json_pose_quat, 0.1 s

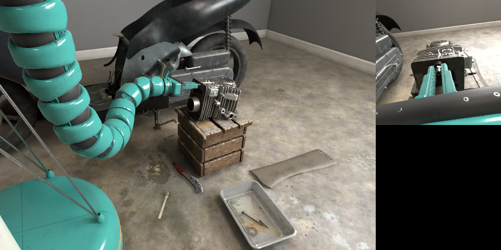R 695 -296 434, 75 -63 -19, -63 -77 10, 13. Camera -267 -632 884, 79 30 -54, 35 -94 0
{"arm": {"position": [0.695, -0.296, 0.434], "rotation": [0.248, 0.737, -0.227, 0.587], "gripper": 0.013}}

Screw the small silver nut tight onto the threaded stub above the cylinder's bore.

{"arm": {"rotation": [0.099, 0.660, -0.401, 0.628], "gripper": 0.008}}
